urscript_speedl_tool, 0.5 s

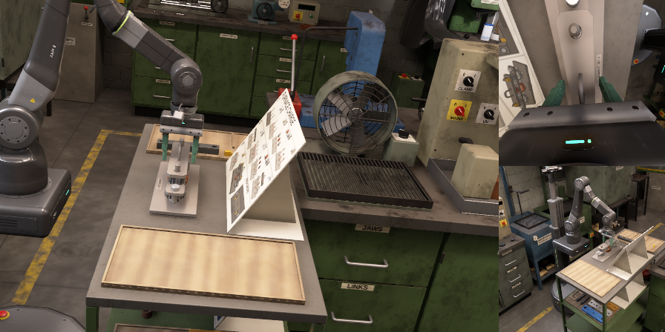R -107 634 1420, 0 100 1, -100 0 -4, 66. Base. Camera 737, 5 41 91, 99 -13 0

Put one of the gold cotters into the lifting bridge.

speedl(in_tool([-0.002, -0.004, -0.038, 0.00, 0.00, 0.00]), a=5)
rq_move(102)
set_base([0.000, 0.000, 0.000])
